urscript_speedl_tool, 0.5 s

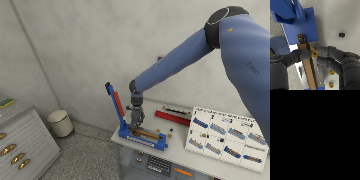R 13 681 574, 0 100 1, 54 -1 84, 12, tips 0 -20 158, 15 13 160, -15 15 160. Camera 767, 0 54 84, 100 0 0

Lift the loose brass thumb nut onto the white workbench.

speedl(in_tool([0.000, 0.001, -0.027, 0.00, 0.00, -0.01]), a=5)
rq_move(255)
set_thumb([0.000, 0.000, 0.000])
set_index([0.000, 0.000, 0.000])
set_middle([0.000, 0.000, 0.000])
